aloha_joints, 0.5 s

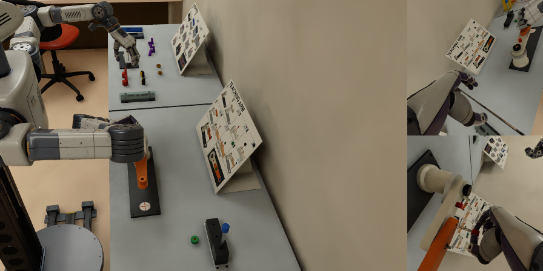R joints 93 12 -119 132 10 -96 44, 454 4 203, 80 -37 -47, 41 91 -3, 3, tips 18 33 106, 18 59 108, 6 44 65, -10 42 57, -22 41 52. L joints 88 98 -75 116 107 -66 -18, 421 410 306, 0 0 -100, -82 58 0, 65, tips 15 -7 125, 24 -87 126, 7 -87 126, -10 -41 66, -22 -39 60. Torso joints 730. Base. Camera 430 -1038 1119, 18 73 -65, 98 -20 6
[1.535, 1.713, -1.316, 2.028, 1.863, -1.146, -0.309, 0.67, 0.015, -0.007, 0.125, 0.024, -0.087, 0.126, 0.007, -0.087, 0.126, -0.010, -0.041, 0.066, -0.022, -0.039, 0.060, 1.627, 0.203, -2.075, 2.308, 0.180, -1.675, 0.770, 0.03, 0.018, 0.033, 0.106, 0.018, 0.059, 0.108, 0.006, 0.044, 0.065, -0.010, 0.042, 0.057, -0.022, 0.041, 0.052, 0.730, 0.000, 0.000, 0.000]

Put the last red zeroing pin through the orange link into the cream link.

[1.535, 1.713, -1.317, 2.029, 1.863, -1.145, -0.310, 0.67, 0.015, -0.007, 0.125, 0.024, -0.087, 0.126, 0.007, -0.087, 0.125, -0.010, -0.041, 0.065, -0.021, -0.039, 0.059, 1.566, 0.209, -2.071, 2.288, 0.129, -1.685, 0.741, 0.00, 0.018, 0.036, 0.105, 0.019, 0.056, 0.106, 0.006, 0.044, 0.064, -0.010, 0.042, 0.057, -0.021, 0.041, 0.052, 0.730, 0.000, 0.000, 0.000]
